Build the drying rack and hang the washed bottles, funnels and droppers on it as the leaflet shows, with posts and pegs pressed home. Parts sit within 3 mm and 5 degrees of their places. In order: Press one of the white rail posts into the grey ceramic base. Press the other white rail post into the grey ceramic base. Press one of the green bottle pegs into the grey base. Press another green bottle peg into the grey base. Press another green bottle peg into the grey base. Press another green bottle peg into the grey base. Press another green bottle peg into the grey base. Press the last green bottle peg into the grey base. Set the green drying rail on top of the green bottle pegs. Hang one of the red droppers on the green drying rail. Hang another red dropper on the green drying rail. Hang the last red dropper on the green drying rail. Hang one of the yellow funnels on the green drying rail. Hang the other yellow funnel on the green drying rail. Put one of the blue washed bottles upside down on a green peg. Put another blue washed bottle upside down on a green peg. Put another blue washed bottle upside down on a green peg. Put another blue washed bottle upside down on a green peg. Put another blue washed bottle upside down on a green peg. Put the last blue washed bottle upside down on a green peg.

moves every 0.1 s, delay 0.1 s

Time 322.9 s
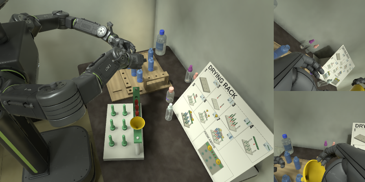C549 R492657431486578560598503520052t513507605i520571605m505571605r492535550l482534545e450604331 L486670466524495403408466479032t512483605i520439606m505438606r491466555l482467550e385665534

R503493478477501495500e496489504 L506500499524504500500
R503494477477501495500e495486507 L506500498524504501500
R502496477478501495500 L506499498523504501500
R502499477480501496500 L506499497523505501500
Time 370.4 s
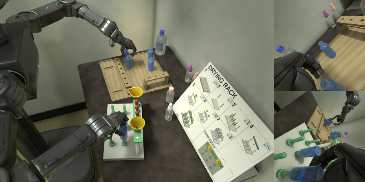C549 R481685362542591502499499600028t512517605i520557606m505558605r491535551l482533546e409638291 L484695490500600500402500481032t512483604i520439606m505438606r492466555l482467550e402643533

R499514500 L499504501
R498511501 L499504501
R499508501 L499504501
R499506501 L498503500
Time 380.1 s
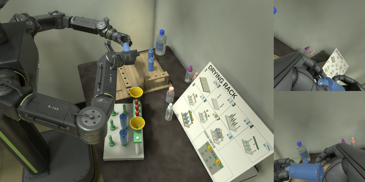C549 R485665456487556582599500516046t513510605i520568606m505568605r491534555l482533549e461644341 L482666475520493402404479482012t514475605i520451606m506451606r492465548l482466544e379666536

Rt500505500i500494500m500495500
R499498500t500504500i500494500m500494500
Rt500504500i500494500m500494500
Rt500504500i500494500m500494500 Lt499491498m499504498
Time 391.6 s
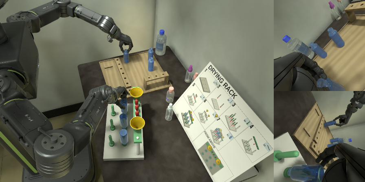C549 R481693403547589500499501600046t512510604i520568605m505569606r492535554l482533549e443630311 L480697503500600500402500481015t513478605i521453606m506448605r492466555l482467550e392646537

Rr500499501 Lt501493499i499501499m500502500r500500499l500500499
Lr500500497l500500498
Li499503499
Lt500496499r500500498l500499498
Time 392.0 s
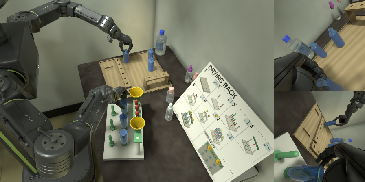C549 R481693403547589500499501600046t512510604i520568605m505569606r492534555l482533550e443630311 L480697503500600500402500481013t513476604i520453606m506449605r492466553l482467548e392646537

Lm499503499r500500498
Lm500502499
Lt500498500i500501500m500501500r500500501l500501500
Lt501500500i500499500m500499500l500501501
Lt500501500i500498500m500498500r500500501
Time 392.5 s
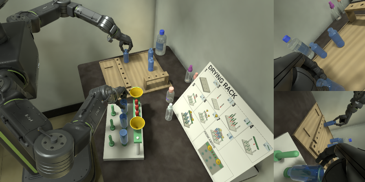C549 R481693403547589500499501600046t512510604i520568605m505569606r492534555l482533550e443630311 L480697503500600500402500481013t512476605i520453606m505449605r492466552l482467547e392646537

Lt500502500i500497500m500497500
Lt500503500i500497500m500497500
Lt500505500i500492500m500494500r500500501
Lt500503500i500491500r500500502l500500501
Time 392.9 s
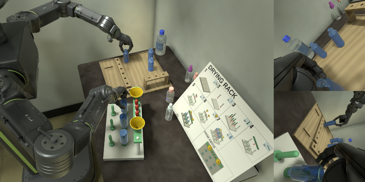C549 R481693403547589500499501600046t512510604i520568605m505569606r492534555l482533550e443630311 L480697503500600500402500481018t512479605i520450606m505446605r492466553l482467548e392646537

Lt501500500
Lt500499500r500500502l501500502
hold
hold
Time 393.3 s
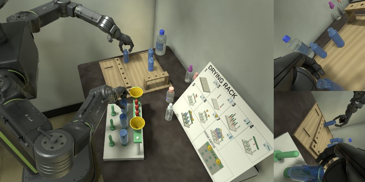C549 R481693403547589500499501600046t512510604i520568605m505569606r492534555l482533550e443630311 L480697503500600500402500481027t513480605i520441606m505441605r492466555l482468550e392646537

hold
L498500501
L497500502
hold
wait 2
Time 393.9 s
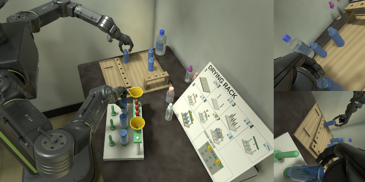C549 R481693403547589500499501600046t512510604i520568605m505569606r492534555l482533550e443630311 L480698504500600500402500481027t513480605i520441606m505441605r492466555l483467550e392646537

hold
Lt500494500i500506500m500505500
hold
Lt500494500i500507500m500505500
Lt500495500i500507500m500505500
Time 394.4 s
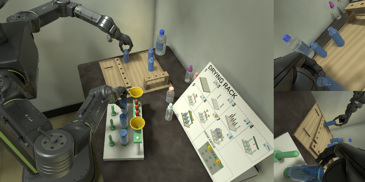C549 R481693403547589500499501600046t512510604i520568605m505569606r492534555l482533550e443630311 L480698504500600500402500481017t513476605i520446606m505445605r492466555l483467550e391646537

Lt500499500i500507500m500501500
Lt500497499i500502499m500501499
Lt501491497i499503498m500503498r500500499l500500499
Lt501492498i499502499r500500497l500500498
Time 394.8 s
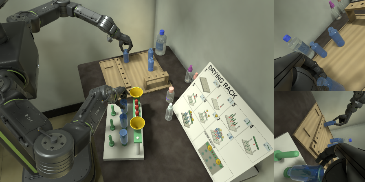C549 R481693403547589500499501600046t512510604i520568605m505569606r492534555l482533550e443630311 L480698504500600500402500481014t512475605i521450606m505447605r492466555l483467550e391646537

hold
Lt501494499i499503499r500500498l500500498
Lr500500498
Ll500499498
Lr499499498
hold
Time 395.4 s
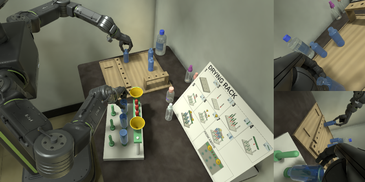C549 R480693403547589500499501600046t512510604i520568605m505569606r492534555l482533550e443630311 L480697504500600500402500481013t512474605i520449606m505447605r492466551l482467546e391646537

R499499500 L499499500t501493498l500499499
R499496500 L499495500i499504499r500500499
R499493500 L499491500
R498489500 L499483500
R498487500 L499477500r500499499l500500499
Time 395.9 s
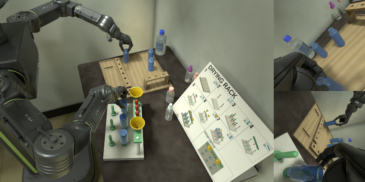C549 R480692403546589500499501600046t512510604i520568605m505569606r492534555l482533550e443630311 L480696504500600500402500481013t513474605i520449606m505447605r491465550l482466545e391646538

R496483500 L499469500
R496479499 L499463499t501493498
R495474500 L499459499
R495473501501501501500 L499458499499500500500m500503499
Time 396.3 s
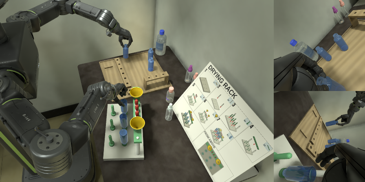C549 R480687403547588500499501600046t512510604i520568605m505569606r492534555l482533550e442628310 L480687504500600500402500481013t513473604i520449606m505447605r492464549l482466544e391643538

R495476504504503505500 L499463498497500500500i499505498r500500499
R495482507507505509500e499492501 L500469497494500499500e500488501
R496487510510508512500e501494503 L500477495490499499500
R496489512512509514500 L500485494486499499500
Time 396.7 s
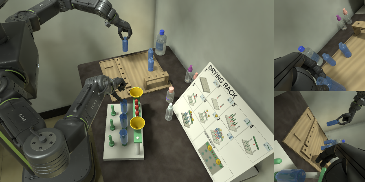C549 R478679404543590502501497600046t512510604i520568605m505569606r492534555l482533550e441625309 L480675503500600497402500481013t513474604i520450605m506447605r492464548l482466544e391639538

R496490514513510515500 L500491493483498499500
R496491514513510515500 L500496493481498498500
R497491514513510515500 L500498492480498498500
R497491513513510515500 L499499492480498498500
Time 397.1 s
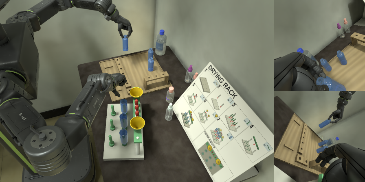C549 R477676408528595511514484598046t512510604i520568605m505569606r492534555l482533550e441625310 L480671501502598480402497479013t513474604i520450605m506447605r492464548l482466544e390638539

R497491513514510516500 L499500491480498498500
R496491513514510516500 L499500492480498498500
R496491513514510516500 L500500491480498498500
R496491513513510515500 L500500491480498498500
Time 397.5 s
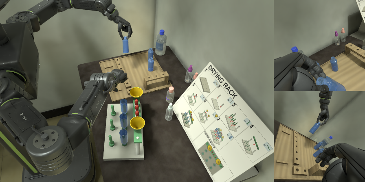C549 R475673413512596524529474592046t512510604i520568605m505569606r492534555l482533550e442626311 L481671497504590458403494478013t513474604i520450605m506447605r492464548l482466544e386641540

R497492513513510515500 L500501491479499498500
R497492514513510515500 L499500491479499498500
R499493514513510516500 L499501491480498498500
R501493515514511516500 L499501490480498498500
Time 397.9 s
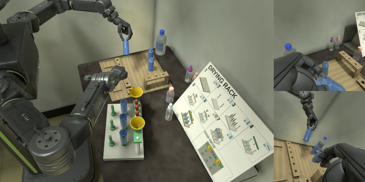C549 R474670419498593538545467583046t512510604i520568605m505569606r492534555l482533550e443627312 L481671493507578437403491478013t513474604i520450605m506447605r492464548l482466544e384644540

R503495515514511515500 L499500490480498498500
R505496515514510515500 L500500490480498498500
R506497515513510515500 L500500490480498498500e496509499
R508497516513510515500 L500501490480498498500e497510499
